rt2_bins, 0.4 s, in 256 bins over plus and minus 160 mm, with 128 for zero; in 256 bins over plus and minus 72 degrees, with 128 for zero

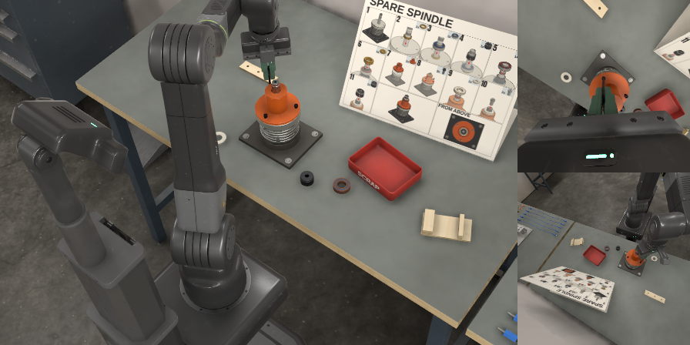R 483 163 195, 1 1 -100, 70 -71 0, 4. Base. Camera -405 -671 1349, 43 45 -78, 64 -77 -9

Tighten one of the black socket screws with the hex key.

0 130 127 133 128 129 182 254 128 128 128
